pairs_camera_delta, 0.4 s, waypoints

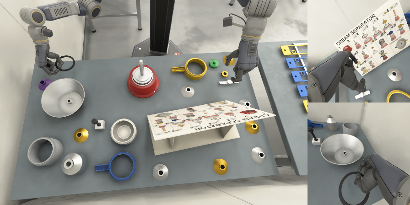R -454 -155 789, 36 42 83, -53 83 -19, 0, tips 17 35 106, 20 53 107, 6 45 62, -10 43 55, -22 42 51. L 303 -122 653, -13 34 93, -12 -94 32, 36, tips 16 -11 116, 16 -80 112, 6 -43 75, -10 -40 66, -21 -39 60. Base. Camera 791, 2 -33 -94

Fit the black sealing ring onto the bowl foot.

R: position x=+38 y=-23 z=-90 rotation rx=+2.5 ry=+1.0 rz=-1.6 grip=+1 thumb thumb_x=+1 thumb_y=+5 thumb_z=-3 index index_x=+1 index_y=-5 index_z=-2 middle middle_x=+0 middle_y=-1 middle_z=+1 ring ring_x=+0 ring_y=+0 ring_z=+0 little little_x=+0 little_y=+0 little_z=+0 | L: position x=+53 y=+35 z=+34 rotation rx=-1.2 ry=-10.2 rz=-13.3 grip=-15 thumb thumb_x=+0 thumb_y=-14 thumb_z=-8 index index_x=+1 index_y=+11 index_z=-3 middle middle_x=+0 middle_y=+0 middle_z=-3 ring ring_x=+0 ring_y=+0 ring_z=-2 little little_x=+0 little_y=+0 little_z=-2
